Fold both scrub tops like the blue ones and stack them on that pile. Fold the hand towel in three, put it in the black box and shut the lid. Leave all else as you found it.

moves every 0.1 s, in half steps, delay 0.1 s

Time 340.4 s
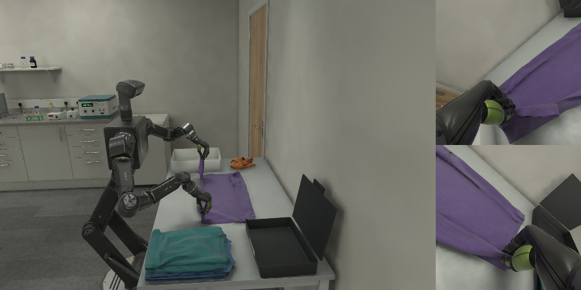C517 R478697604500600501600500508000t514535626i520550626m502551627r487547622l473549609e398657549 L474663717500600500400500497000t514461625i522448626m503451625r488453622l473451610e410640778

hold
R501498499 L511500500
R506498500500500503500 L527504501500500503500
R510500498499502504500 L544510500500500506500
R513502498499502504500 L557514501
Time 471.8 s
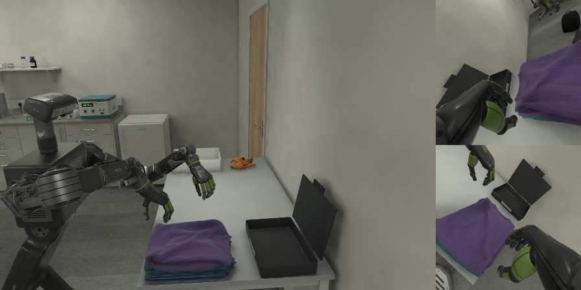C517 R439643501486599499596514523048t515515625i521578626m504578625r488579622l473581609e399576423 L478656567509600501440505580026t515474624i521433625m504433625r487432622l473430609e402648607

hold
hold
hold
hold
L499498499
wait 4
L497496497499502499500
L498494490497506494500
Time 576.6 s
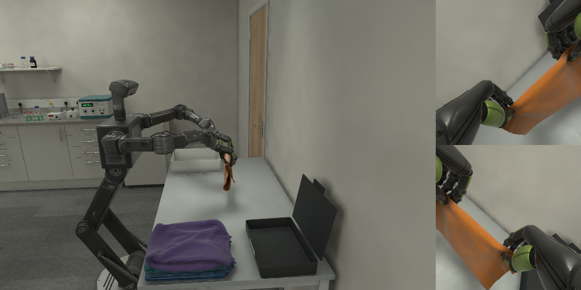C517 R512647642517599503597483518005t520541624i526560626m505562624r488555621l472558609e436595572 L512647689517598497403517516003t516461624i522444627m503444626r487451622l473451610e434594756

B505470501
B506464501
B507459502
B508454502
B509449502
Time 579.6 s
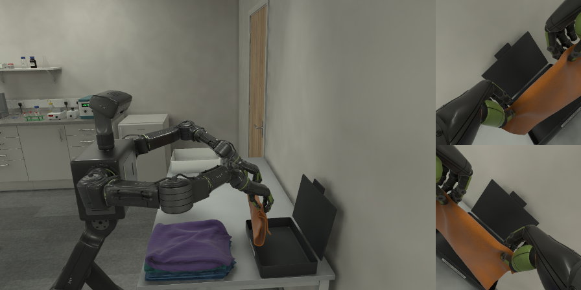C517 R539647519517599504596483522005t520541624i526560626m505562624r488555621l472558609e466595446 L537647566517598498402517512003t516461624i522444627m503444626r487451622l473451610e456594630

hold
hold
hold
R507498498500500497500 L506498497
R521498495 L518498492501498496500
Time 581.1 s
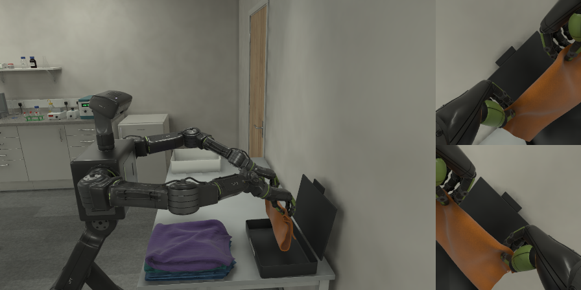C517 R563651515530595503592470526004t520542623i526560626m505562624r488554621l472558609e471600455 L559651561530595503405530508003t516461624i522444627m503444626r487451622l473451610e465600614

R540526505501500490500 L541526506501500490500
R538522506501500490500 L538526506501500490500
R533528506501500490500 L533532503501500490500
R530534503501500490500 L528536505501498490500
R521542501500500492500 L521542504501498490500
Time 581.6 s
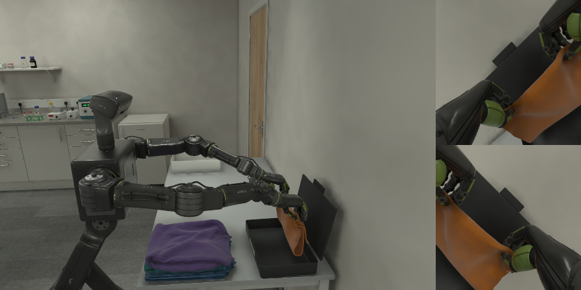C517 R575657516537593504589463526004t520542623i526560626m505562624r488554621l472558609e473608464 L570657562537593504407537508002t516461624i523444627m503444626r487451622l473451610e467608606

R514546500500500492500 L516546504500500492500
R508548500 L510548501500500494500
R503550503 L506548503
R494548503500500500500 L497546500500500500500
R484544499500500506500 L489544500500500506500
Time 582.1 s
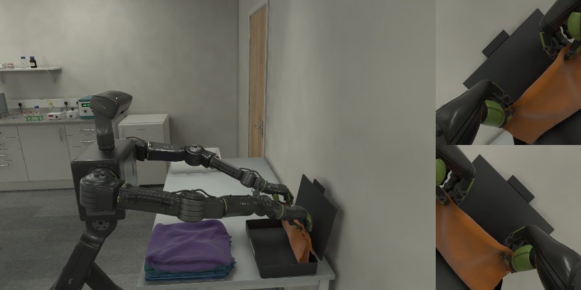C517 R581671517542591504587458526004t520542623i526560626m505562624r488554621l472558609e473618473 L576671562542590504410542508002t516461624i523444627m503443626r487451622l473451610e467618598

R470534497499500510500 L472534498499500510500e501508496
R456528494498500514500 L457526496499500513500
R453526494499500516500 L455524498499500516500
R455528496498500517500e498496484 L455530498498500517500
R457532496498500517500e500498492 L456532500498498517500
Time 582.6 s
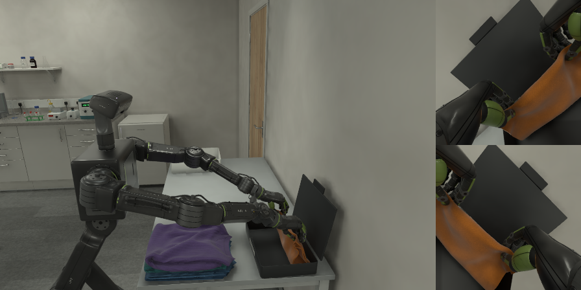C517 R574682516533594504591467527004t520542623i526560626m505562624r488554621l472558609e472621470 L569682562534594504406533508002t516461624i523444627m503444626r487451622l473451610e467620600

R460534495498500517500 L458534498499500518500
R460538495499500518500 L459536497499500518500
R460536495499500518500 L460534495498500517500
R460532495498500517500 L460534495498500517500
R460530495498500517500 L463534498498500517500
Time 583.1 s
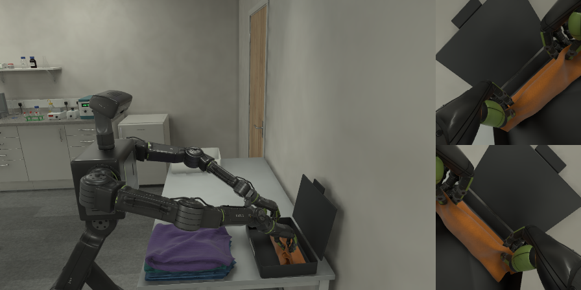C517 R563692515518598502595482527004t520541623i526560626m505562624r488554620l472558609e472622467 L558692561518598502402518507003t516461624i522444627m503444626r487451622l473451610e466622604

R466524498499500513500 L470528499499500516500
R476518499499500510500 L479518499499500510500
R487508499 L487508499500500506500
Ri494478491
hold
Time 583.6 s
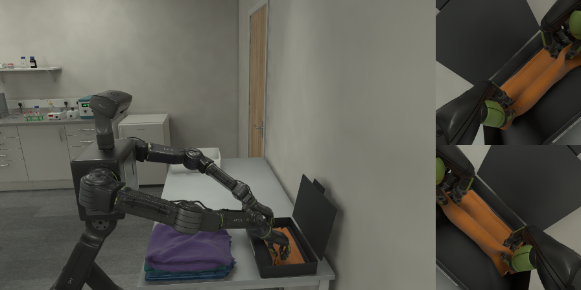C517 R557698514507600501596493527004t520541623i526560626m505562624r488554620l472558609e471624465 L552699560507600501400507507003t516461624i522444627m503444626r487451622l473451610e465624604

R496496499
hold
Rt500535480
L494496500
R494496500m500491497
hold
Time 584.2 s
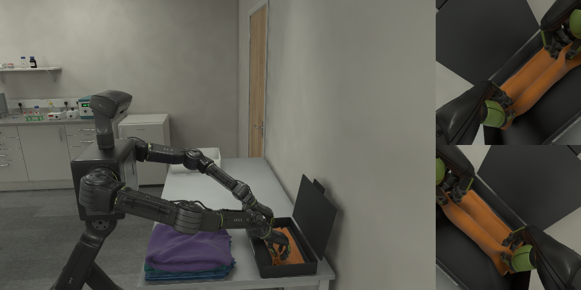C517 R557698514507600501596493527004t521541624i529559626m505562624r488554620l472558609e471624465 L551699560507600501400507507003t516461624i522444627m503444626r487451622l473451610e465624604

L496496502
Rl501499500
Rt500536480
R493500499500500503500 L494500500499500501500
R490506499500500506500 L493504499499500504500
R487512499499500510500 L490510499499500510500
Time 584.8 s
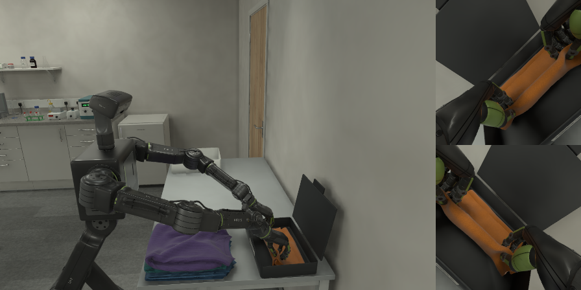C517 R556698514506600501596494527004t521541624i529559626m505561624r488554620l473557609e471624465 L551699560506600501400506507003t516461624i522444627m503444626r487451622l473451610e465624604

R486516500498500517500 L489514497499500516500
R484516502498500520500 L487514499498500520500
R483516500498500520500 L487514499498500520500
R487512499498500517500 L490510499499500518500
R490506499498500514500 L491504497499500516500
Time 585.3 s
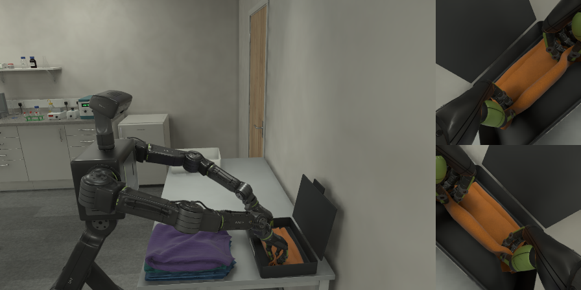C517 R553703514492600499596508527004t521541624i529559626m505561624r488554620l473557609e471626471 L549703560492600499401492507003t516462624i522445627m503444625r487451622l473451610e465626599

R492502500499500510500 L493500499499500510500
L492500500
hold
hold
hold
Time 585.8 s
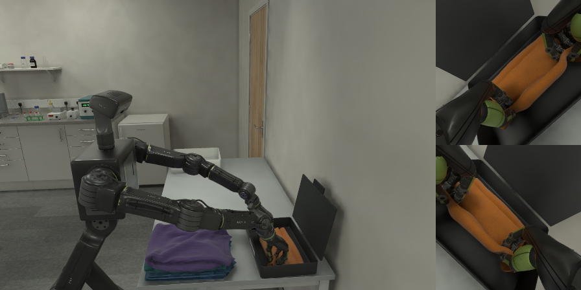C517 R552704514485599499595515527004t521541624i529559626m505561624r488553620l473557609e471628476 L548703560485599498401485507003t516462624i522445627m503445625r487451622l473451610e466627595

R494496500 L494496500
hold
hold
hold
R494496500 L494496500
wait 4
Rt499532482i491482492m499493497r499500500l499502500 Lt504466483i497522490m501508496r500499500l499498500
Rt497513493i492493496m499501499r499508501l499508501 Lt501485493i498507496m501498499r500492500l498490501
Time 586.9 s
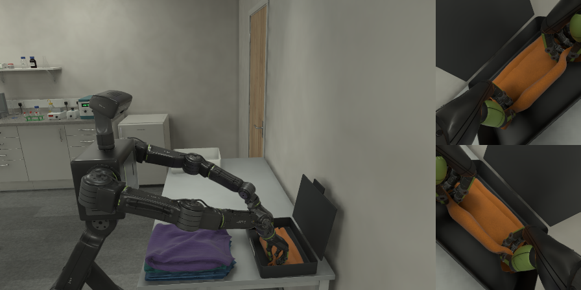C517 R552703514485599498595515527004t521541624i529559626m505561624r488553620l473557609e471627476 L548703559485599498401485507003t516462624i522445627m503445625r487451622l473451610e466627595

Rt495489500i495507499m499509501r499516501l499513501 Lt499509499i499489499m501487500r499481500l499479501
Rt498479501i498513500m500512501r500514501l500515500 Lt499518500i500483500m501487500r500479501l500477500
Rt498477501i499514500m500511501r501512500 Lt499520500i500482498m500484500r501486499
Ri499513500m501509501r500508500l501507499 Lt500516500m500490500r501491499l501492499
Rt500495500i499509500 Lt500505500i500492498m500493500l501497499
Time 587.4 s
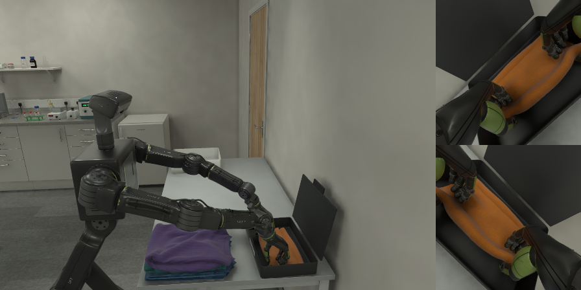C517 R552704514484599498595515527036t515521624i521571625m504572625r488570621l472573610e471627476 L548703559485599499401485507035t515479624i521428625m504429625r487430622l472426610e466627595

Rt500501500m501504501 Lt500499500m500496500
Li500501501
Ri500502500 Lt500496500i500499501r500502500l500502500
Ri500501500m500502500 Lt501488498i500504500m500503500
Ri501500500 Lt502479495i500509499m500506499
Rm499501500 Lt502476493i499512498m500508499r500501500
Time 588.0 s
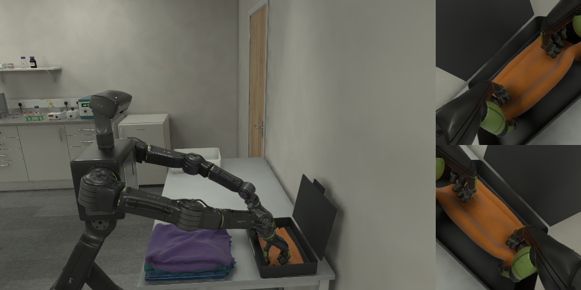C517 R552703514485599498595515527041t515520624i520577625m505575625r487574621l473576609e471627476 L548703559485599498401485507038t515477624i521424625m504425625r487428622l472426609e466627595

Ri501499501m499501501 Lt501486496r500503500l500502500
Ri500499501m499500501 Lt500498501i500503500m500504500r500505500l500504500
Ri500498501 Lt499506504i500500501l500505500
Ri500498500 Lt499507503i500499501m500501501r500504500l500505500
Lt499506502m500501501r500504500l500504500
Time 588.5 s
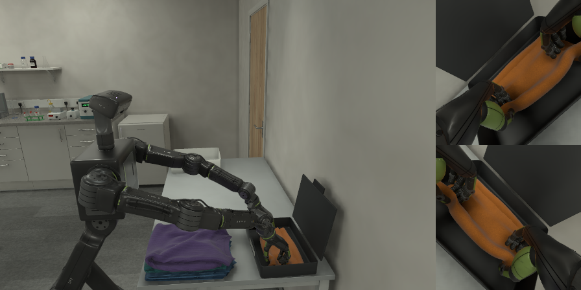C517 R552703514485599499595515527040t515520624i521575626m504574625r487574621l473576609e471627476 L548703559485599498401485507013t516460621i521433624m504433624r487432622l472430609e466627595

Ll500503500
R491498497500500503500i500498499m500500501 L494498500499500501500t500503501
R483496495499500510500 L486496500497500509500t500503501i500499500
R474490495499500516500m500499500 L479492499499500516500t500503501r500501500
R474482495i500499500 L479482499499500513500
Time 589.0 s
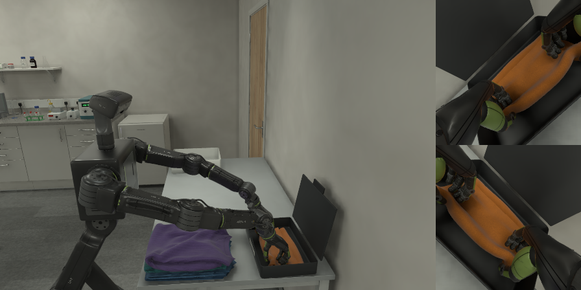C517 R551703513482598498595518527039t515520624i521573625m504575626r487574621l473576609e472627476 L547703560482598498402482507020t515467623i520432625m504433625r487436622l472434609e466627595

R480474498500500506500m501498499 L483472500
R486466498i500501500 L487464502t500501500l500501500
R490466502 L492466500i500499500
L494480500t500511501i501495501m500493501r500489500l500490500
R497500500 L496500502
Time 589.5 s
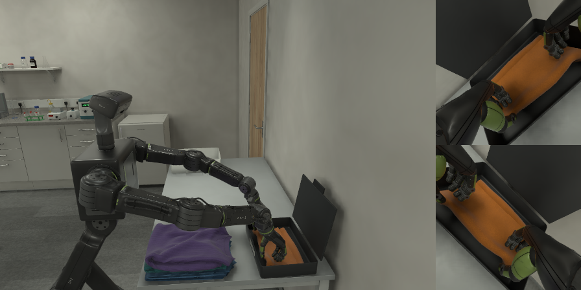C517 R547698513476597498594523527038t515520624i521573625m504573625r487574621l473576609e472623470 L544697559477597497403477507022t515469624i520432625m504433625r487437621l472435609e466624599

Lm500494500
Li500499500
hold
hold
R494482500500500497500 L494482500501500496500
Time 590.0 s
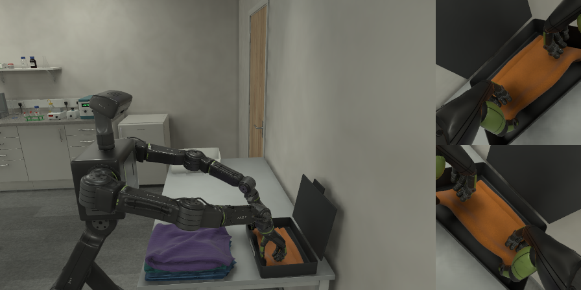C517 R547698513476597498593524527038t515520624i521573625m505573625r487574621l473576609e472623470 L544697559476597497403477507038t515480625i521427625m504427625r487426622l472425609e466624599

R493464499500500492500 L494464500501500493500
R493446499501500487500 L492448500500500489500
R493434499502500486500 L487438499502500486500
R491430497501500484500 L487432499501500484500
R491430497501500484500e496460463 L489432500501500484500e497460533
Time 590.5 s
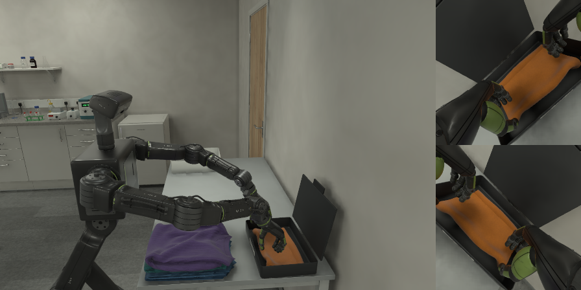C517 R547686513486599499595514527038t515520624i521573625m505573625r487574621l473576609e472617461 L543686559486599499401486507038t515480625i521427625m504427625r487426622l472425609e466618607

R492432500501500484500 L490432502501500484500
R493434502501500484500 L492432500502500486500
R493444502501500487500 L493444499503500489500
R494458503501500493500 L493460499500500492500
R496478502501500496500 L496478499
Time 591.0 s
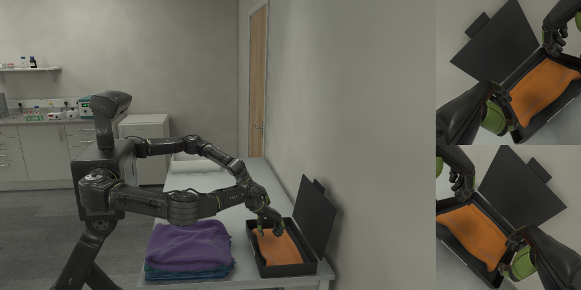C517 R546670513499600500596501527038t515520624i521573625m505573625r487574621l473576609e470608452 L542670559499600500400499507038t515480625i521427625m504427625r487426622l472425609e464608616

hold
hold
hold
hold
L497498500501500499500
hold
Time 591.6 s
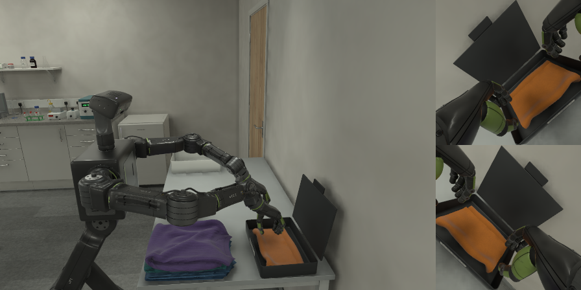C517 R546668513501600500596499527038t515520624i521573625m505573625r487574621l473576609e469607451 L542668559500600499400500507038t515480625i521427625m504427625r487426622l472425609e464607617

R499498501
hold
hold
hold
L496498502
L496498504 B500500498
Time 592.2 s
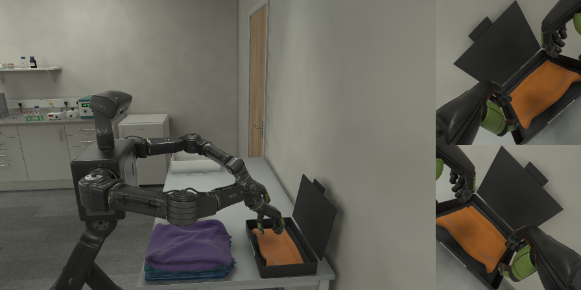C517 R546668513500600500596500527038t515520624i521573625m505573625r487574621l473576609e470607451 L542668559501600500400501507038t515480625i521427625m504427625r487426622l472425609e464607617

L496498510500498500500 B500500496
L495498514 B500501494
L495498517500496500500 B500501492
L494498521500496500500 B500501490
L492496526500496500500 B500500488
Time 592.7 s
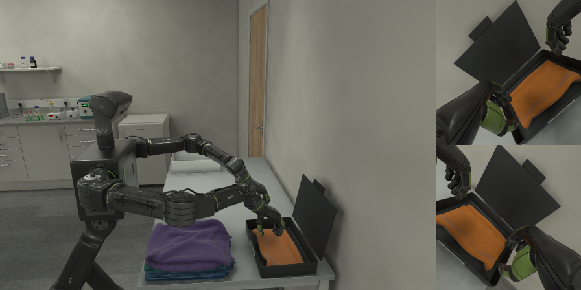C517 R546668510500600500597499525038t515520624i521573625m505573625r487574621l473576609e468607450 L542668559500600500400500507038t515480625i521427625m504427625r487426622l472425609e464607618

L492496529500494500500 B500501487
L491498530500494500500e495492517 B500501485
L491498536500494500500 B500501483
L491496538500492500500 B500501482
L490496540500492500500 B500502481
